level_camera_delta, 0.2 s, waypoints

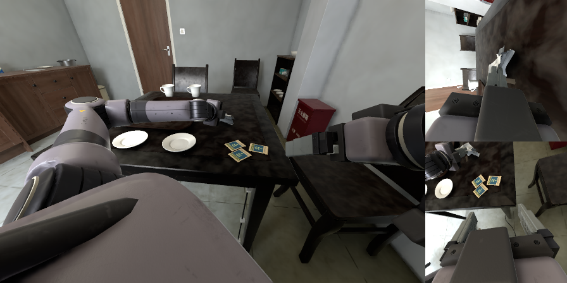R 200 168 222, -11 67 74, 99 12 3, 94. L 42 259 616, 42 41 81, -17 91 -37, 2. Camera 1080, 0 55 84, 100 0 0

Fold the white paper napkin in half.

R500500500 L493513485489500506501
